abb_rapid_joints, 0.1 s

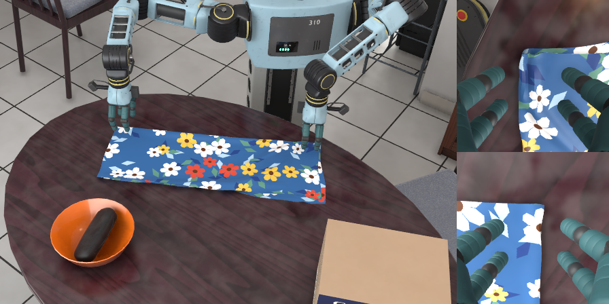R joints 73 117 -72 109 -82 89 8, 282 -558 797, 2 -1 -100, -97 26 -2, 51, tips 18 -34 131, 19 34 131, -19 33 132, -19 -34 131. L joints 130 3 -125 94 -48 62 53, 423 -25 798, 2 0 -100, 96 -26 2, 52, tips 18 34 131, 19 -34 131, -19 -34 131, -19 34 131. Torso joints 487. Camera 1665 -465 1981, -71 11 -69, 14 99 2
T_ROB_R: MoveAbsJ [73.3,116.8,-72.0,109.2,-82.3,89.3,8.4], vmax, fine, tool0;
T_ROB_R: g_MoveTo 51.3;
T_ROB_R: Set_thumb [18.5,-34.0,131.3];
T_ROB_R: Set_index [18.6,33.5,131.3];
T_ROB_R: Set_middle [-18.6,33.5,131.5];
T_ROB_R: Set_ring [-18.6,-33.9,131.1];
T_ROB_L: MoveAbsJ [129.8,3.1,-124.5,94.3,-48.4,62.5,53.1], vmax, fine, tool0;
T_ROB_L: g_MoveTo 51.8;
T_ROB_L: Set_thumb [18.3,34.1,130.9];
T_ROB_L: Set_index [18.6,-33.9,131.0];
T_ROB_L: Set_middle [-18.6,-34.0,131.2];
T_ROB_L: Set_ring [-18.6,33.8,130.9];
Set_torso [487.5];

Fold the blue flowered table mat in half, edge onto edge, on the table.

T_ROB_R: MoveAbsJ [73.2,117.3,-73.3,109.7,-82.6,87.3,8.4], vmax, fine, tool0;
T_ROB_R: g_MoveTo 51.6;
T_ROB_R: Set_thumb [18.5,-34.2,131.3];
T_ROB_R: Set_index [18.6,33.6,131.0];
T_ROB_R: Set_middle [-18.6,33.6,131.5];
T_ROB_R: Set_ring [-18.6,-34.0,131.0];
T_ROB_L: MoveAbsJ [129.8,2.9,-125.3,95.3,-49.2,60.7,54.4], vmax, fine, tool0;
T_ROB_L: Set_thumb [18.3,34.3,130.9];
T_ROB_L: Set_index [18.6,-34.3,131.0];
T_ROB_L: Set_middle [-18.6,-34.5,131.2];
T_ROB_L: Set_ring [-18.6,34.2,130.9];
